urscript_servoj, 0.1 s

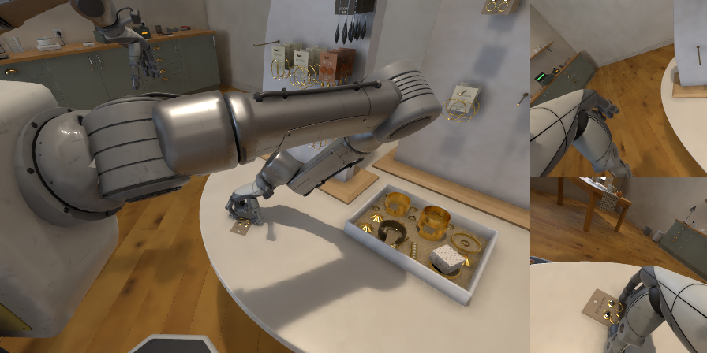R joints 57 82 -108 111 -38 19 95, 399 -290 3, -15 5 -99, 33 94 0, 26, tips 15 21 122, 17 79 123, 7 47 74, -11 43 65. L joints 96 39 -59 96 -112 97 -107, 596 -15 393, 0 0 -100, -100 0 0, 104, tips 9 10 133, 25 -112 135, 6 -113 135, -11 -113 131. Torso joints 680. Camera -167 -401 584, 81 6 -59, 4 -100 -4
servoj([0.9964, 1.4365, -1.8871, 1.9305, -0.6659, 0.3377, 1.6623]) # right
rq_move(192) # right
set_thumb([0.015, 0.021, 0.122]) # right
set_index([0.017, 0.079, 0.123]) # right
set_middle([0.007, 0.047, 0.074]) # right
set_ring([-0.011, 0.043, 0.065]) # right
servoj([1.6823, 0.6845, -1.0250, 1.6837, -1.9607, 1.6910, -1.8626]) # left
rq_move(0) # left
set_thumb([0.009, 0.010, 0.133]) # left
set_index([0.025, -0.112, 0.135]) # left
set_middle([0.006, -0.113, 0.135]) # left
set_ring([-0.011, -0.113, 0.131]) # left
set_torso([0.680])

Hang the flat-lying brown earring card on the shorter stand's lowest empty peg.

servoj([1.0134, 1.4480, -1.8958, 1.9434, -0.6745, 0.3379, 1.6758]) # right
rq_move(228) # right
set_thumb([0.015, 0.026, 0.122]) # right
set_index([0.017, 0.074, 0.123]) # right
set_middle([0.007, 0.047, 0.071]) # right
set_ring([-0.011, 0.044, 0.063]) # right
servoj([1.6820, 0.6851, -1.0250, 1.6845, -1.9610, 1.6909, -1.8623]) # left
